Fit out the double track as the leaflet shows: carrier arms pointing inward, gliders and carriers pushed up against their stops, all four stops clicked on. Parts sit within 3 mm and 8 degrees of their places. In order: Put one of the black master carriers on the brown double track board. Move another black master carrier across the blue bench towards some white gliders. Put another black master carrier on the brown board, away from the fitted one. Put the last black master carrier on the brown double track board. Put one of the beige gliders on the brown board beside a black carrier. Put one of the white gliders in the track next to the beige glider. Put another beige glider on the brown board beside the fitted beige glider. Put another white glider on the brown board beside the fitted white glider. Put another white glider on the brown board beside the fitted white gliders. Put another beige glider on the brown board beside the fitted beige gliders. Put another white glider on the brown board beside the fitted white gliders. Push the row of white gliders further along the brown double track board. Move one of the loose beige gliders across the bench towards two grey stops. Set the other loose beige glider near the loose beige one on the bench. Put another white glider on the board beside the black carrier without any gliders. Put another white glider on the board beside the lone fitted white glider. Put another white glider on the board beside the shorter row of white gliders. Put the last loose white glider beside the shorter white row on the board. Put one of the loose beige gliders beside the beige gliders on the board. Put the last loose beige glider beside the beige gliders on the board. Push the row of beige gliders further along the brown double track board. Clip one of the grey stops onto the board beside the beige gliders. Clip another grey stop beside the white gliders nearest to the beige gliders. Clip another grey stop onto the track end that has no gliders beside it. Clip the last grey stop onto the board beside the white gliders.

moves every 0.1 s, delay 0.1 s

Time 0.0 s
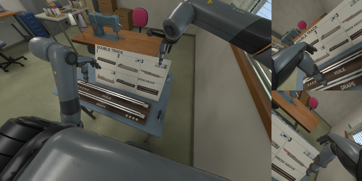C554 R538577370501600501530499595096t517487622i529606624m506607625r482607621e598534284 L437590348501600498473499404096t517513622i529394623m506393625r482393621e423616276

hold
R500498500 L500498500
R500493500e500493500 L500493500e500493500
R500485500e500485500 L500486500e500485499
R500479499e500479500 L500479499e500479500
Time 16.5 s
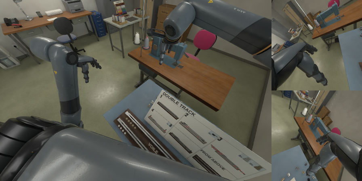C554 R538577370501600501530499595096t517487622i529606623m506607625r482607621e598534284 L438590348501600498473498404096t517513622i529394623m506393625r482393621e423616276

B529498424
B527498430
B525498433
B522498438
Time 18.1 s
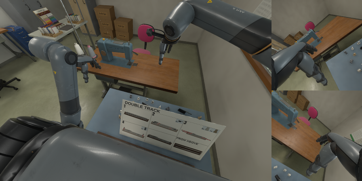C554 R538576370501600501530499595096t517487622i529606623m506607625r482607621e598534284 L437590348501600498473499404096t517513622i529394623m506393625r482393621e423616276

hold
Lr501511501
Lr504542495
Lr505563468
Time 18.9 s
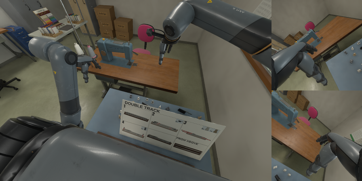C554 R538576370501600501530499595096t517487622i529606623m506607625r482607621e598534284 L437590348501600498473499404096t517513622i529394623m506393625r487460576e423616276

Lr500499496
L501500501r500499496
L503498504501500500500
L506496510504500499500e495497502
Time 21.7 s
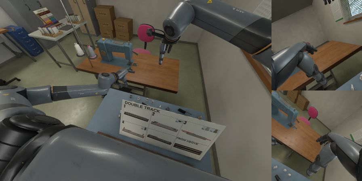C554 R538576370501600501530499595096t517487622i529606623m506607625r482607621e598534284 L487628371538589524463539415096t517513622i529394623m506393625r487460566e388569292

hold
L499501499
hold
hold
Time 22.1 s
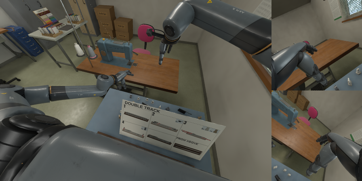C554 R538577370501600501530499595096t517487622i529606623m506607625r482607621e598534284 L485631369538590522462536415096t517513622i529394623m506393625r487460566e387568292

L496505507498505501500t500499500i500501500m500501500
L490512513496511502500t500494502i499506501m500507500
L484519513491517504500t500488502i499511501m500512500
L482524507486520505500t500486501i499514501m500512500
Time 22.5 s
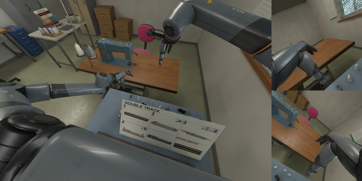C554 R538576370501600501530499595096t517487622i529606623m506607625r482607621e598534285 L481636373537592509449529419090t517507624i528401625m506400625r487460566e389565296

L497523492485515507500t500489500i499512500m500512500
L515523476486507509500t500491499i499512500m500512500
L530524469488502511500t500489500i499511500m500512500
L542525469490500512500t500486500i499512500m500512500
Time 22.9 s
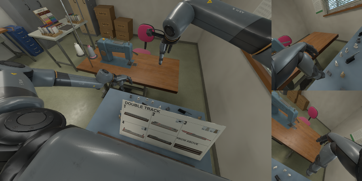C554 R538577370501600501530499595096t517487622i529606623m506607625r482607621e598534284 L483646366528595487436508424064t517495624i527415625m506413625r487460566e395555306

Re500501500 L548527471492499512500t500488500i499512500m500512500e562475548
L550529475493499513500t500490500i499510500m500512500e575477544
L548528479494498513500t500492500i499505500m500505500e581484535
L542526480495498511500t500498500i500503500m500504500e576489523
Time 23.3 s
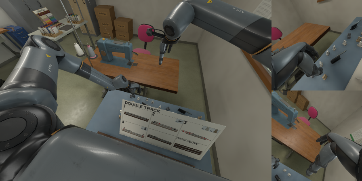C554 R538576370501600501530499595096t517487622i529606623m506607625r482607621e598534284 L506659353509596474438486423034t517480624i526429625m506428625r487460566e429544328

L532522484496499508500t500497500e560496512
L519518490498499505500t500498499i500503499m500503499
L507514495t500499500i500501500m500501500
L501507499t500497500i500502500m500502500
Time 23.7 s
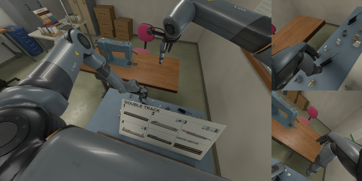C554 R537575370501600501530499595096t517487622i529606623m506607625r482607621e597534285 L515666348502596471441478423029t517477623i525431624m506431624r487460566e446544331

L500502500t500492498i500504499m500504499r500499498
Lt500499500i500499500m500499500r500500501
Lm500498500r500500501
hold
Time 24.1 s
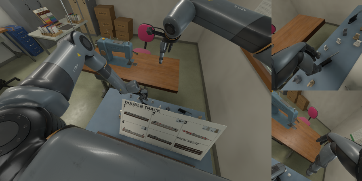C554 R538575370501600501530499595096t517487622i529606623m506607625r482607621e598534284 L515667348502596471441478423024t517473623i525433624m506432624r487460566e446545331

hold
hold
L503506498
L507513496
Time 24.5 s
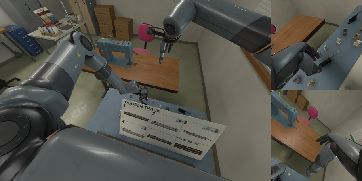C554 R538575370501600501530499595096t517487622i529606623m506607625r482607621e598534284 L516667348502596471441478423028t517475623i526431625m506430624r487460567e447546331

L509518494
L509519494499500499500
L506517495
L503512497
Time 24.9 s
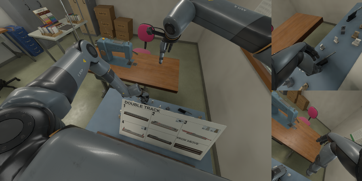C554 R537575370501600501530499595096t517487622i529606623m506607625r482607621e598534284 L519675346503595470441477423028t517475623i526431625m506430624r487460567e449554331

hold
hold
hold
L500500500
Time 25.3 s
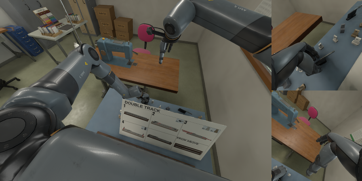C554 R538575370501600501530499595096t517487622i529606623m506607625r482607621e598534284 L519677345503595470440478423028t517475623i526431625m506430624r487460567e449555331

hold
hold
hold
Lt500495500i500505500m500504500
hold
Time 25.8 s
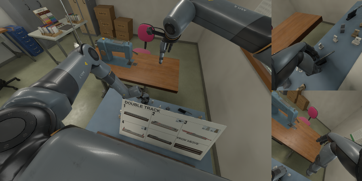C554 R538575370501600501530499595096t517487622i529606623m506607625r482607621e598534284 L519677345503595470440478423028t517475623i526431625m506430624r487460567e449555331

Li500505500m500504500
Lt500496500i500505500m500504500
Li500505500m500504500
Lt500497500i500505500m500504500
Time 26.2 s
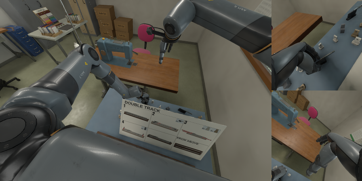C554 R538575370501600501530499595096t517487622i529606623m506607625r482607621e598534284 L519677345503595470440478423018t517470623i525436625m506435624r487460567e449555331

Lt500496500i499505500m500504500
Li500505500m500504500
Lt500496500i499506500m500505500
Lt500496500i499506500m500505500
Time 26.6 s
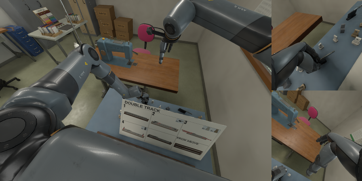C554 R538575370501600501530499595096t517487622i529606623m506607625r482607621e598534284 L519677345503595470440478423008t517466623i524443625m506440624r487460567e449555331

Lt500498500i500503500m500505500
Lt500501500i500501499m500505500
L500494500t500495498i500504498m500501499
L499483500t501487496i499508498m500503498r500500498
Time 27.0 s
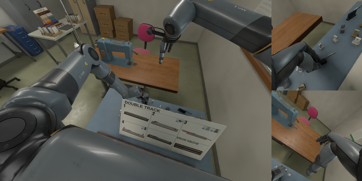C554 R538575370501600501530499595096t517487622i529606623m506607625r482607621e598534284 L519677346503595470440478423004t517466624i524446625m506445625r487460567e449555331

L498468500t502481494i499510497m500505497r500500497
L496455499t502481493i499511496m500507496
L482454497496500496500i499512495m500508496r500500497
L461463495491499489500r500500497
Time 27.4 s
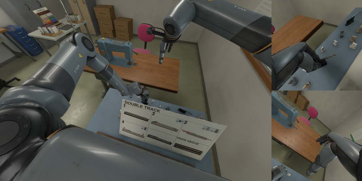C554 R538575370501600501530499595096t517487622i529606623m506607625r482607621e598534284 L518664345503595470441478423001t517463623i524447625m506445624r487460564e447543331

L443475493489498485500r500500497
L433486490490497485500r500500497
L431492484495494489500
L434495477502491495500r500499497
